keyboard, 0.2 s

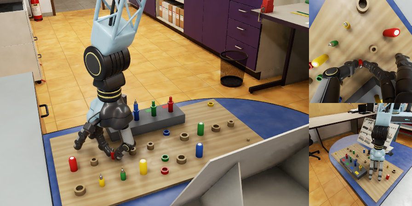R -133 532 675, -5 100 3, -87 -6 49, 7, tips 0 -16 175, 30 104 172, 0 15 178, -30 102 173. Camera 566, -2 49 87, 100 3 0

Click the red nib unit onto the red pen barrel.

> r14 x7 index 0 -2 1 ring 0 -2 0
